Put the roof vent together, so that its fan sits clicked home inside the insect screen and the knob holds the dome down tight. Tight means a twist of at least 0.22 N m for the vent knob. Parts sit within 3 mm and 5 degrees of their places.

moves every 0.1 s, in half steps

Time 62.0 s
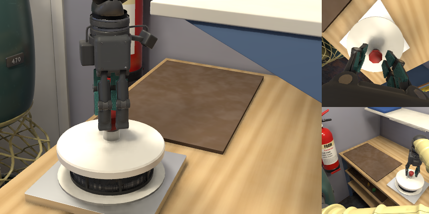C525 R480584426500600500534500406050e366507392

R499500502500398500500
R500500500500398500500e500532485
R502500501500398500500
R502500501500398500500e502530486
R499500502500398500500
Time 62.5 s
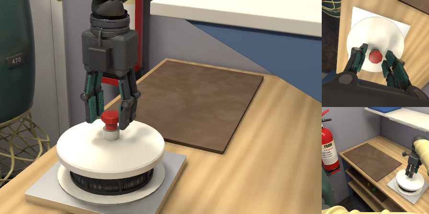C525 R480584426500600500597500475050e366516388

R499500502500398500500e501526487
R499500502500400500500
R499500502500398500500e501526489
R500500500500398500500
R500500500500398500500e502524490
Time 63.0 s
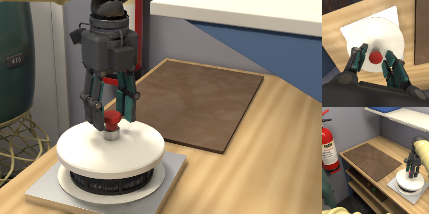C525 R480584426500600500576500566050e367522385

R502500501500402500500
R502500501500412500500
R500500500500428500460e503516495
R499500502500458500460
R499500502500486500460
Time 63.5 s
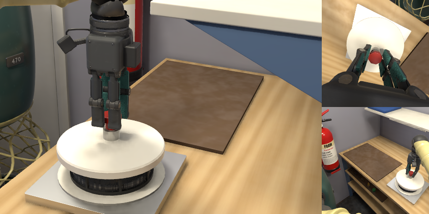C525 R480584426500600500522500598033e367526383

R500500500500498500466
hold
hold
R502500501500536500500
R502498501500572500500e499486506
R502498501500592500500
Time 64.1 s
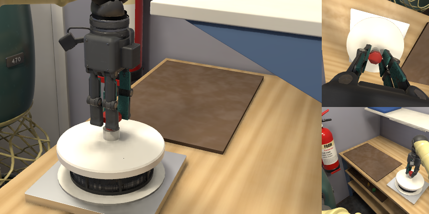C525 R480584426500600500547500589033e367525384

R501500498500600500500e497482507
R501498498500602500500
R501498498500602500500e498478508
R501498498500604500500
R499498497500604500500e498476510
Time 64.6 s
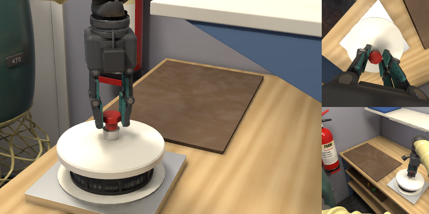C525 R480584426500600501599500513033e366519386

R499498497498604499500
R499498497497604501500e497474512
R499500497499604502500
R499500497499604502500e500472513
R498500499499602502500
